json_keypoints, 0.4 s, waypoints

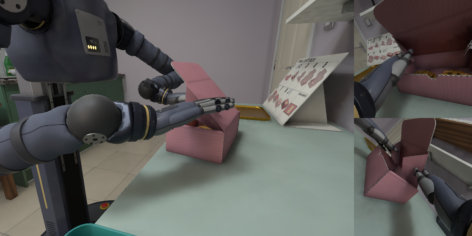R 467 -145 858, 56 37 -74, 46 60 65, 30, tips 53 104 75, 27 145 95, 4 153 102, -18 145 98, -40 124 85. L 438 67 843, 58 -29 -76, -81 -31 -50, 28, tips 56 -104 74, 27 -140 101, 5 -153 102, -18 -144 98, -39 -121 88. Base. Camera 496 -507 1011, -22 94 -27, 97 24 1
{"right": {"points": [399.6, -189.1, 946.5, 455.6, -159.5, 841.6, 478.7, -129.8, 874.1], "thumb": [52.7, 104.4, 74.6], "index": [26.9, 144.9, 95.1], "middle": [4.4, 153.5, 102.0], "ring": [-17.6, 144.8, 97.5], "little": [-39.8, 123.7, 84.6]}, "left": {"points": [368.8, 101.9, 934.2, 418.5, 59.4, 830.7, 457.4, 74.2, 854.5], "thumb": [55.8, -103.6, 74.2], "index": [27.3, -140.1, 100.5], "middle": [4.5, -153.0, 102.0], "ring": [-17.5, -144.4, 97.7], "little": [-39.4, -120.9, 87.9]}, "base": [0.0, 0.0, 0.000]}

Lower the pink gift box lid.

{"right": {"points": [396.8, -184.3, 939.6, 456.8, -159.8, 835.9, 478.1, -130.2, 866.0], "thumb": [53.9, 103.9, 74.6], "index": [28.9, 139.9, 101.1], "middle": [4.5, 153.5, 101.9], "ring": [-17.7, 144.5, 97.9], "little": [-39.9, 124.9, 83.5]}, "left": {"points": [367.6, 101.7, 933.3, 415.2, 59.8, 828.6, 455.1, 74.3, 852.1], "thumb": [55.4, -104.1, 74.3], "index": [31.3, -142.2, 97.2], "ring": [-17.5, -144.5, 97.6], "little": [-39.9, -122.9, 85.2]}, "base": [0.2, 0.0, 0.000]}
